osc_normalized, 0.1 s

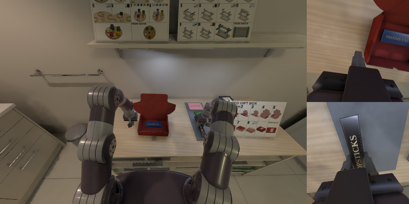R 517 -405 51, 0 0 -100, 1 -100 0, 35. L 496 160 119, 11 0 -99, -3 -100 0, 0. Base. Camera 26 -2 801, 72 0 -69, -1 -100 0

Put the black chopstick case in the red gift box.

[-0.005, 0.067, 0.098, 0.001, -0.013, 0.111, 0.44, 0.000, 0.000, 0.000, 0.000, 0.000, 0.000, 0.99, 0.000, 0.000, 0.000]
